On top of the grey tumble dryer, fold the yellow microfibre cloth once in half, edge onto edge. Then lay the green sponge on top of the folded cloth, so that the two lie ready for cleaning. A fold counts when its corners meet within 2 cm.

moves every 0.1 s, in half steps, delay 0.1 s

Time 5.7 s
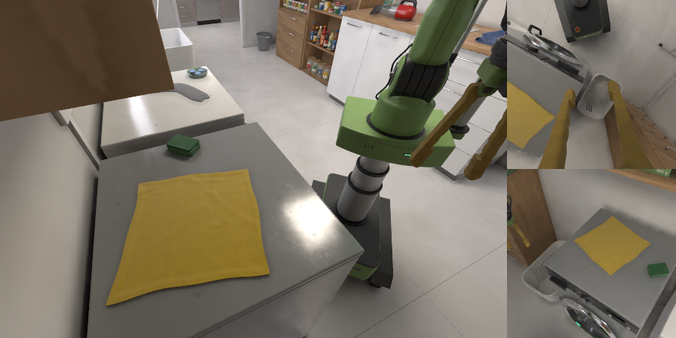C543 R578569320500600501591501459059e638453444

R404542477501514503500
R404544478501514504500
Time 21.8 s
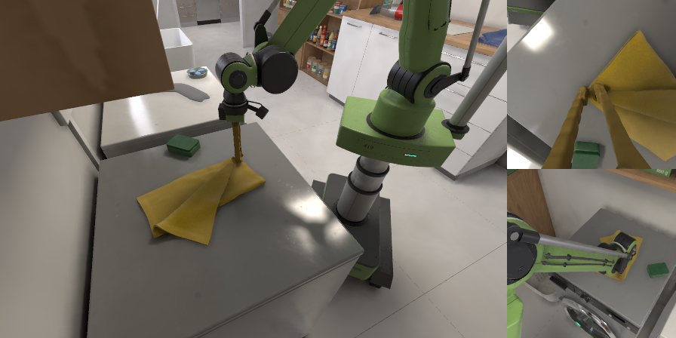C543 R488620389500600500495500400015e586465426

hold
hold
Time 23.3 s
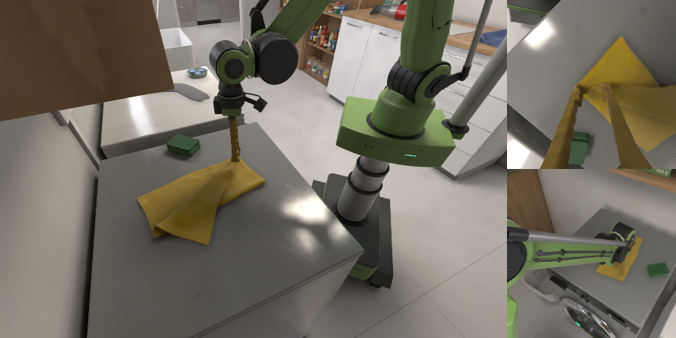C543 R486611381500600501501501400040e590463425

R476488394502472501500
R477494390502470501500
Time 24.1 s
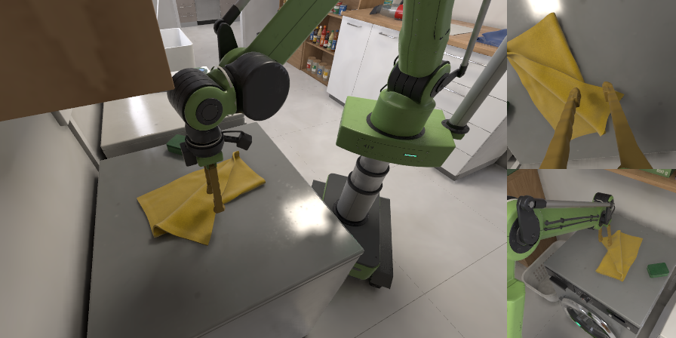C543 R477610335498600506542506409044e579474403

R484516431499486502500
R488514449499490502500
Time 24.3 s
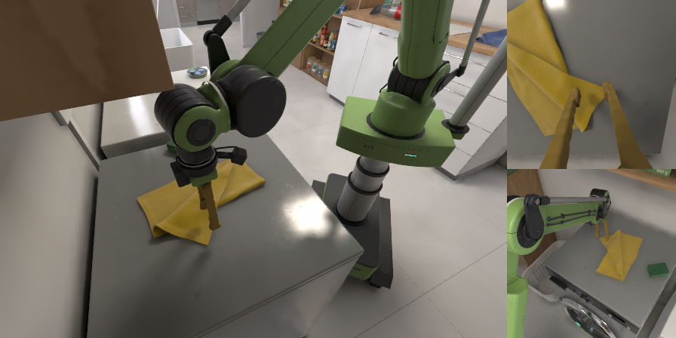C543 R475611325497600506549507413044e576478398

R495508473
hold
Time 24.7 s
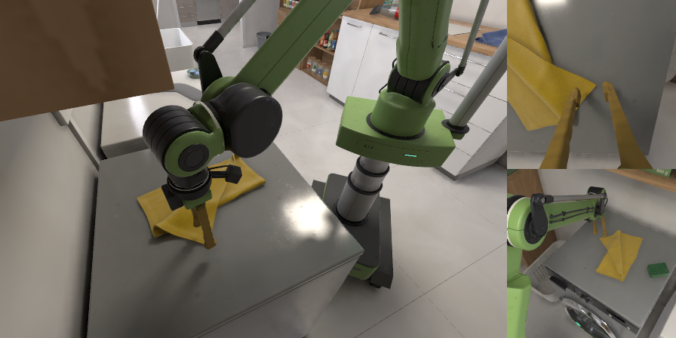C543 R473614318497600507553507415044e574482394

R500512500
R500526500500502500500
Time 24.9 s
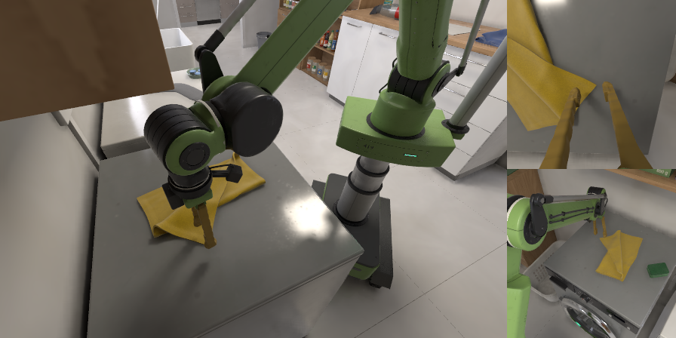C543 R473614318496600506553507415044e574482394

R498532499500504500500
R500530500
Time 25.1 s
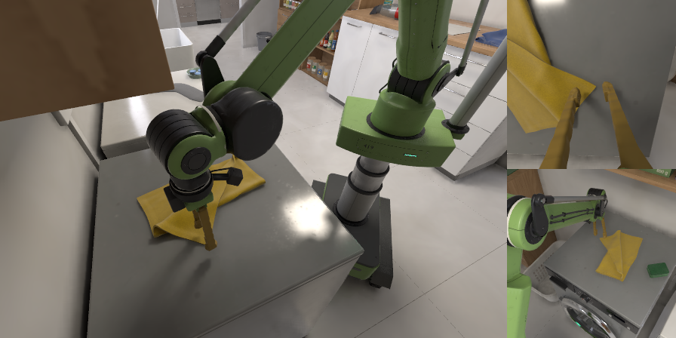C543 R473617318496600506552507415044e573483393

R501524503
R499518502
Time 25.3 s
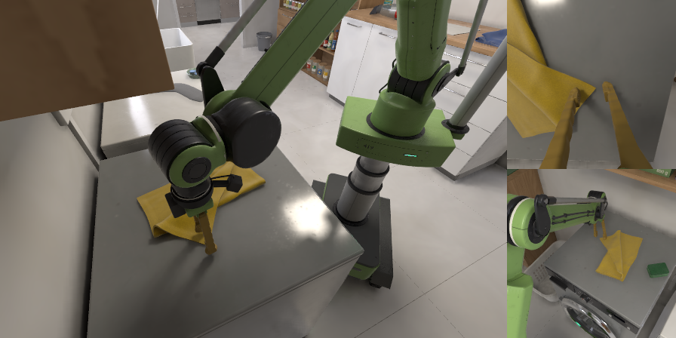C543 R473620318496600506551507414044e571484392

R499512502
R499506502500502500492
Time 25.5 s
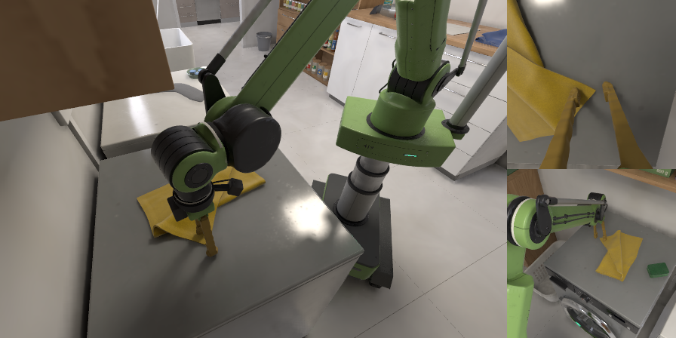C543 R473623318496600506551507414044e571485391

R498506506
R495506509500500500483
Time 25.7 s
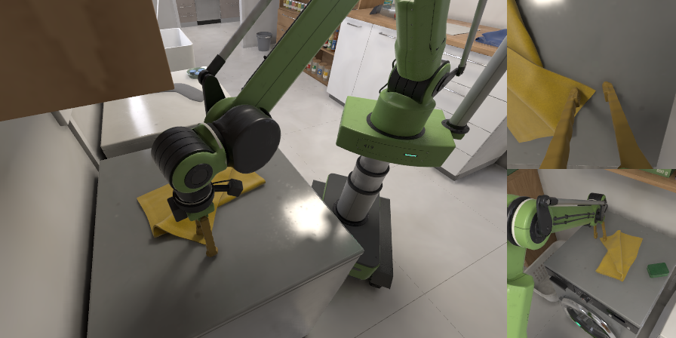C543 R473623318497600506550507414044e570485391

R493506513
R492506516502500501478
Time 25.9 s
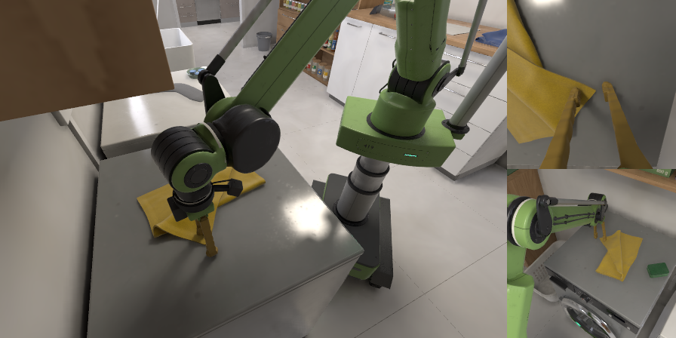C543 R473623318497600505551506414040e570485391

R492504516
R494504511500500500490
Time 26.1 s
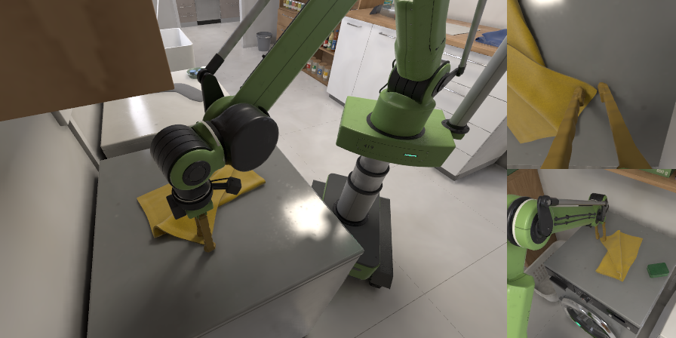C543 R472623320497600506551507414021e570485392

R494504511500500500491
R494504511500500500493
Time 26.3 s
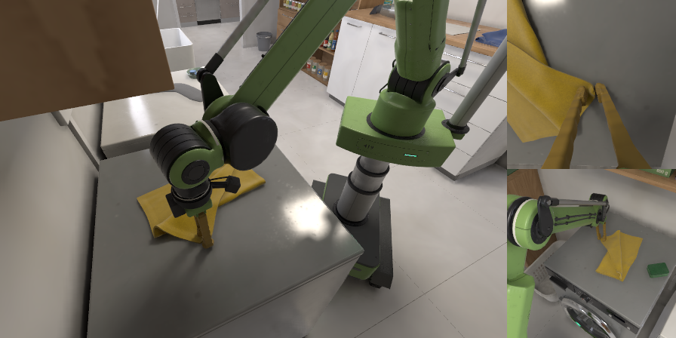C543 R472623320497600506551507414014e570485392

R495504509
hold
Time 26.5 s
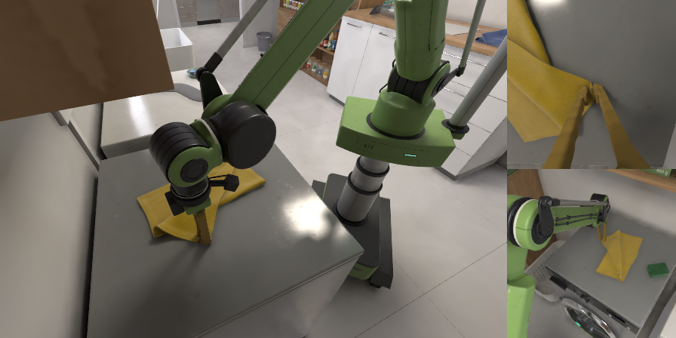C543 R471623321497600507551507414005e570485393

R497504508498500499495
hold
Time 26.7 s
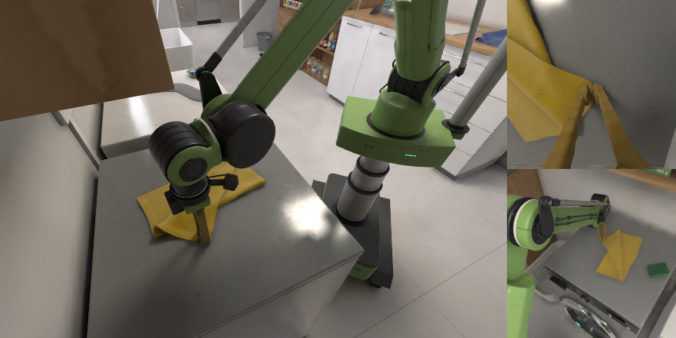C543 R471623322497600507551507414005e570485393

R499500504
R499494502
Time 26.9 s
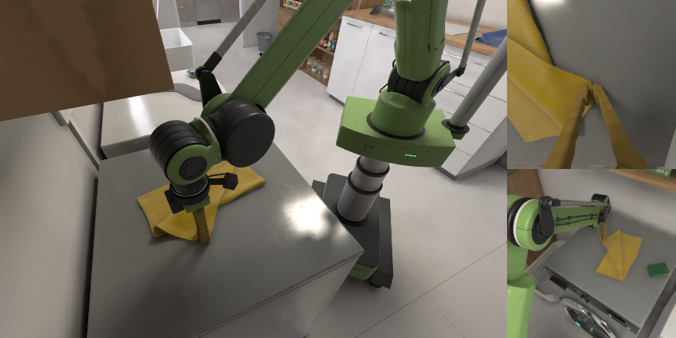C543 R471623322497600506551507414003e569485393

R494480504
R489464507499498502500
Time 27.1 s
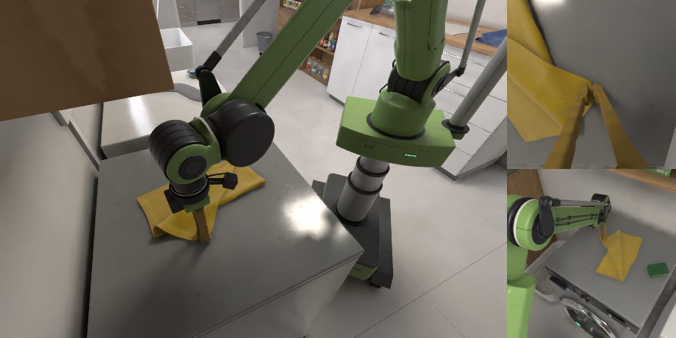C543 R471622322497600506551507414003e570485393

R480450514498492506500
R472442518496484511500
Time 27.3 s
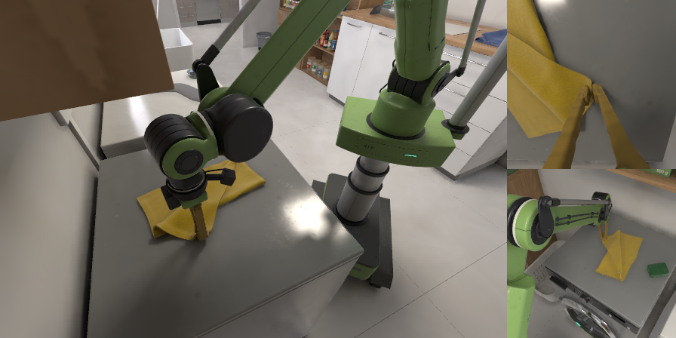C543 R469618323496600506552507415003e571483395

R464440523494476517500
R460446528495472521500
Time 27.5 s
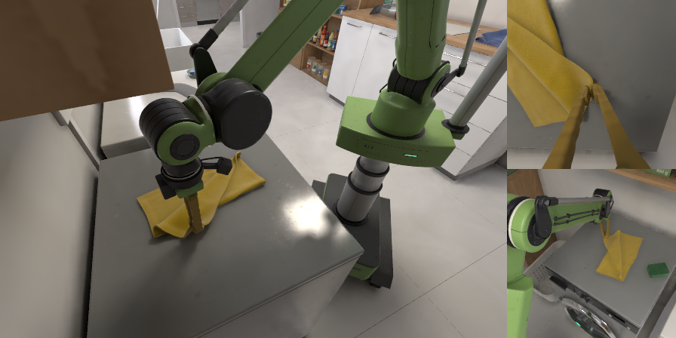C543 R467613324493600504555508417003e572481397

R456454533495472521500
R454460535495472521500
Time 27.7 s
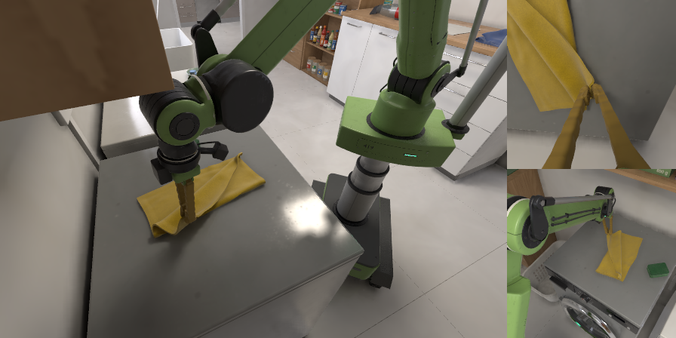C543 R462607327486599501563510423003e575478401

R449468537495470521500
R445476540495472521500
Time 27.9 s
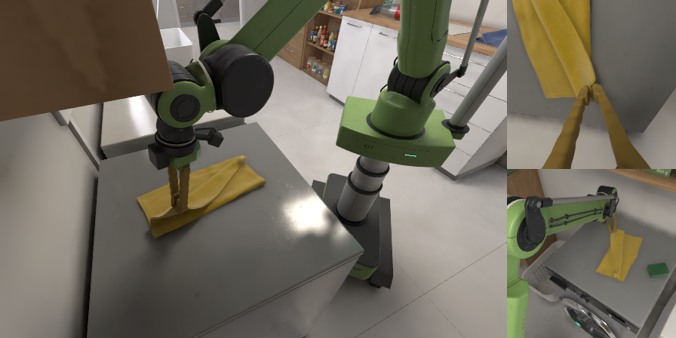C543 R457603330479598497570513429003e577475404

R438484544493476519500
R435490547495482513500
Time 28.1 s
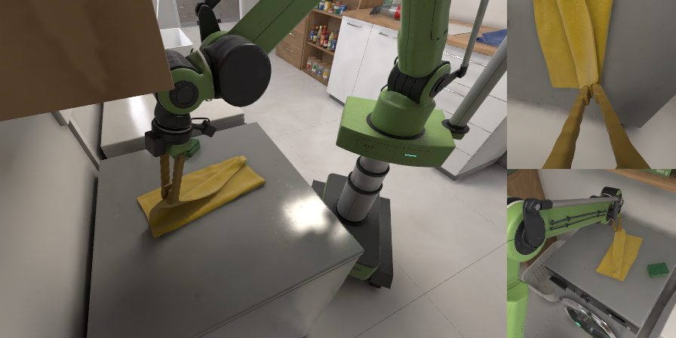C543 R451601334472596493576517437003e578474407

R440500544499490508500
R451506536
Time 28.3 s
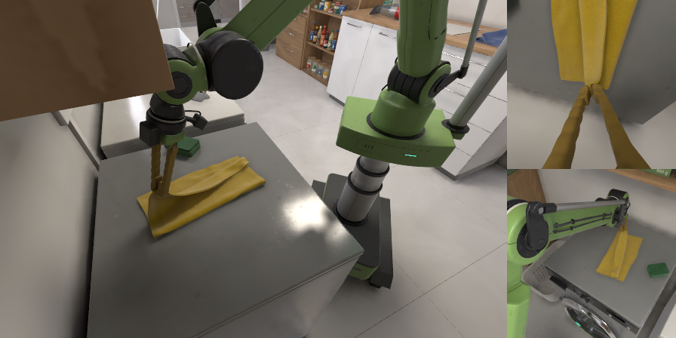C543 R444600339468594488579519442003e576474410

R471504522
hold
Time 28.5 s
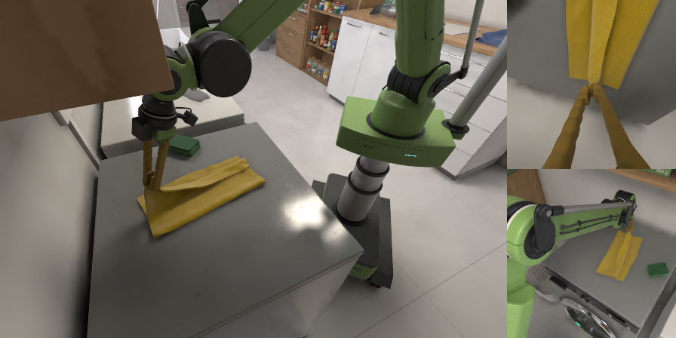C543 R439601343467594488580520443003e573475411

hold
hold
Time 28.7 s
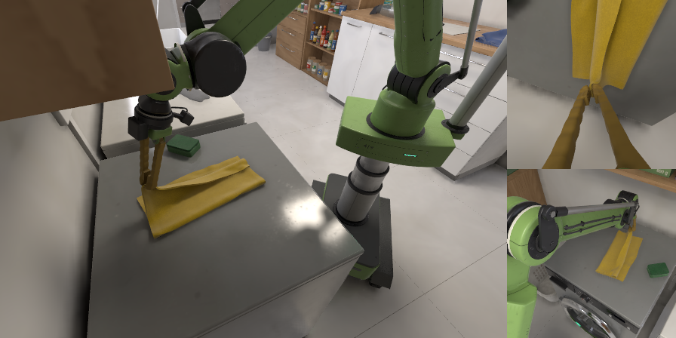C543 R437601343467594488580521443003e572476411

hold
R501498503
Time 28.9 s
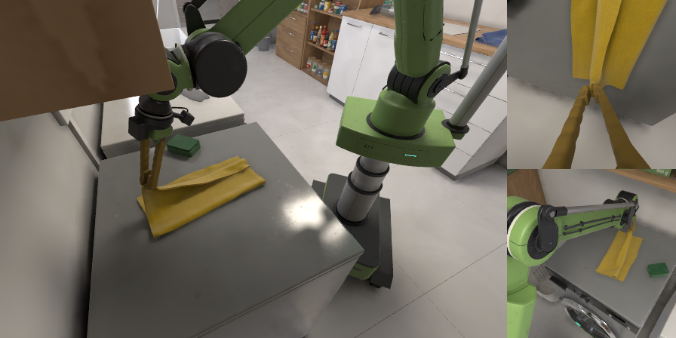C543 R438601344467594488580521443003e572476411

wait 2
R490506511502496494500
R474516520505490487500
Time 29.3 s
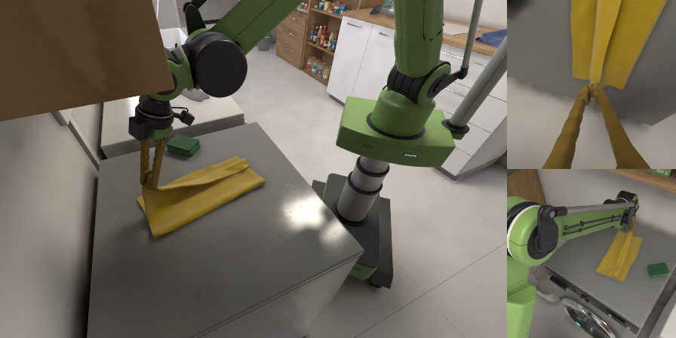C543 R438601344467594488580521443003e572476411

R463526525509486480500
R464532523512484477500
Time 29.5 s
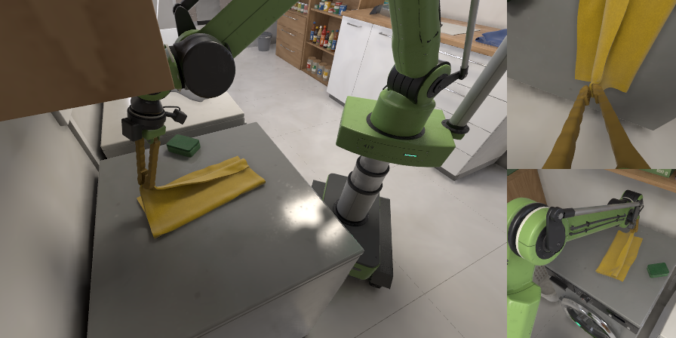C543 R434604346474596489583517447003e569478411

R469538521513484475500
R475544517513484475500
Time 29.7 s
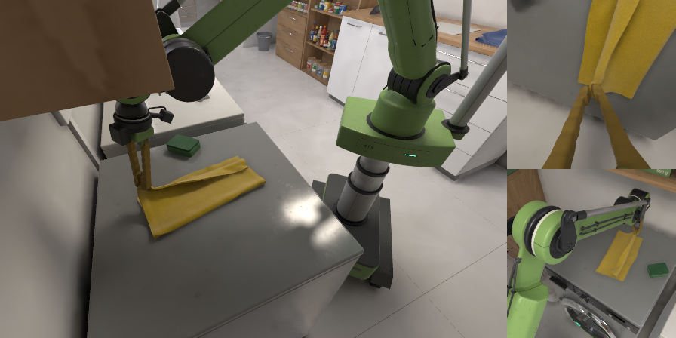C543 R430607348483598493587512453003e562484409

R483546511511484476500
R490544505509488480500
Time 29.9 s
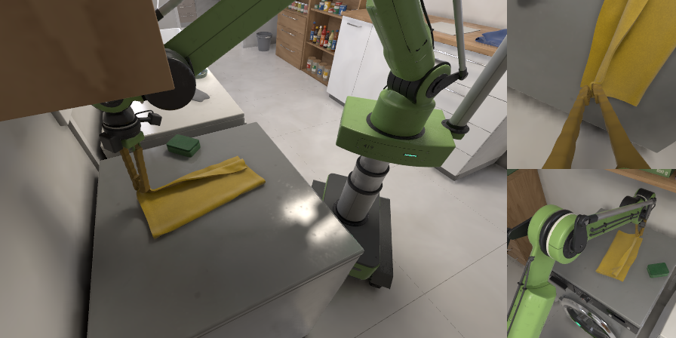C543 R428612350492600497591506458003e555491408

R496538501507492487500
R501530496502496494524
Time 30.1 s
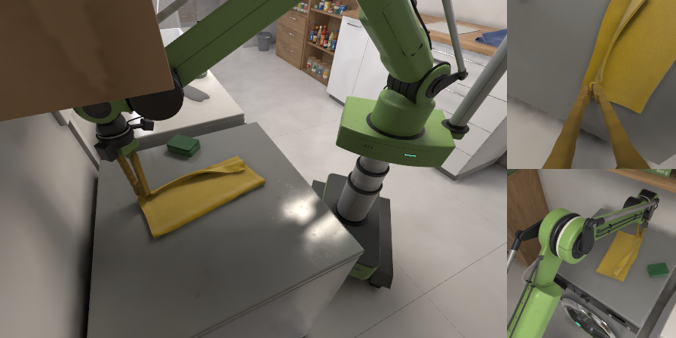C543 R427617350499600499593501462003e549497406

R503516499
hold
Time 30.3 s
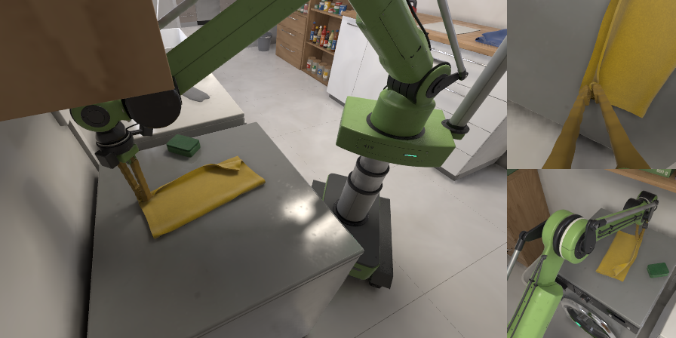C543 R427620349501600500593499463005e547500405

R500500500
hold
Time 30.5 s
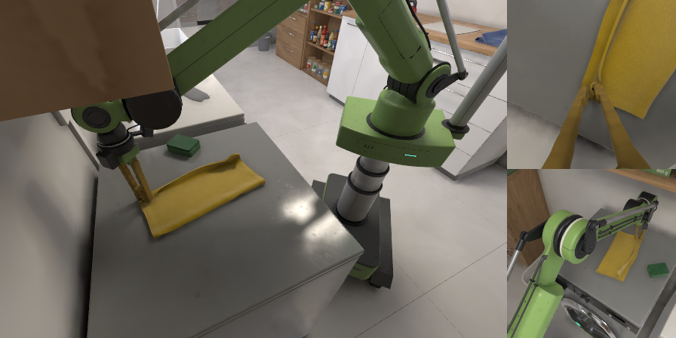C543 R427620349501600500593499463013e547500405

hold
hold
